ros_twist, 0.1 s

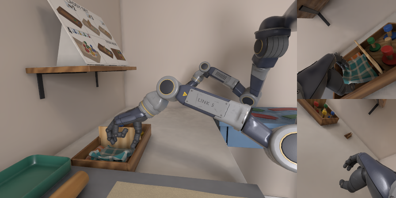R 437 -406 903, 0 0 -100, 97 26 0, 35, tips 15 21 125, 24 72 125, 6 72 125, -10 40 66, -21 39 59. L 645 163 879, 23 1 -97, -97 -2 -23, 50, tips 15 -14 125, 24 -79 125, 6 -79 125, -10 -40 66, -21 -39 60. Base. Camera 444 668 1114, 21 -96 -17, -98 -21 -3

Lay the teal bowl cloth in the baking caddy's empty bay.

right_twist: {linear: {x: 0.000, y: 0.000, z: 0.000}, angular: {x: 0.00, y: 0.00, z: 0.00}}
right_gripper: {position: 0.036}
right_thumb: {thumb_x: 0.000, thumb_y: 0.000, thumb_z: 0.000}
right_index: {index_x: 0.000, index_y: 0.000, index_z: 0.000}
right_middle: {middle_x: 0.000, middle_y: 0.000, middle_z: 0.000}
right_ring: {ring_x: 0.000, ring_y: 0.000, ring_z: 0.000}
right_little: {little_x: 0.000, little_y: 0.000, little_z: 0.000}
left_twist: {linear: {x: -0.106, y: 0.000, z: 0.124}, angular: {x: 0.00, y: 0.05, z: 0.00}}
left_gripper: {position: 0.051}
left_thumb: {thumb_x: 0.000, thumb_y: 0.000, thumb_z: 0.000}
left_index: {index_x: 0.000, index_y: 0.000, index_z: 0.000}
left_middle: {middle_x: 0.000, middle_y: 0.000, middle_z: 0.000}
left_ring: {ring_x: 0.000, ring_y: 0.000, ring_z: 0.000}
left_little: {little_x: 0.000, little_y: 0.000, little_z: 0.000}
cmd_vel: {linear: {x: 0.000, y: 0.000}, angular: {z: 0.00}}
